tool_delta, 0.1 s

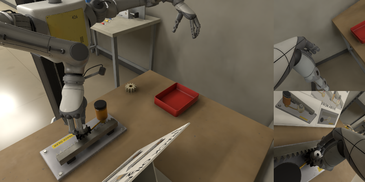R -186 468 408, -1 100 0, -4 0 -100, 17, tips 16 33 133, 25 68 135, 6 65 134, -11 47 60. L 253 331 945, 0 100 0, -80 0 60, 104, tips 9 10 133, 25 -112 135, 7 -113 135, -11 -113 131. Base. Camera 542, 1 61 79, 100 -1 0

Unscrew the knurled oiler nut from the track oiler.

R502501498501501439485t501527490i498484494m500490496r500499500 L501500500500500500500 B500500500
